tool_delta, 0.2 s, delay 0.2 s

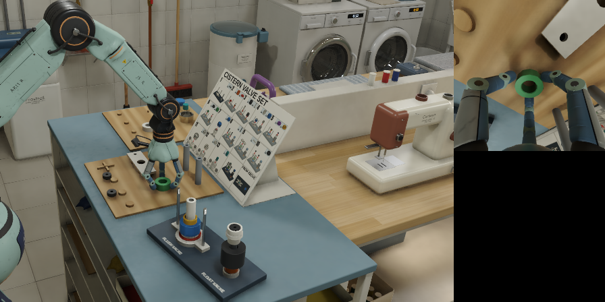R -135 875 1380, 0 100 0, 77 0 64, 47, tips 0 -34 147, 26 15 147, -26 15 147. Base. Camera 902, 3 48 88, 100 -6 0

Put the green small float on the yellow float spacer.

R500500500500500500481t500508498i489493496m511493496 B500500500
